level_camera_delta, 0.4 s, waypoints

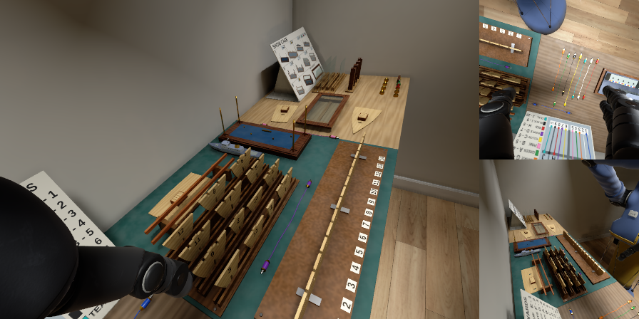R -110 196 16, 0 100 0, -34 0 -94, 152, tips 0 -92 177, 15 90 178, -15 90 178. Base. Camera 509, -7 59 80, 99 12 0

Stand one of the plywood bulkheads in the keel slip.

R504498506499500500500 B484423500
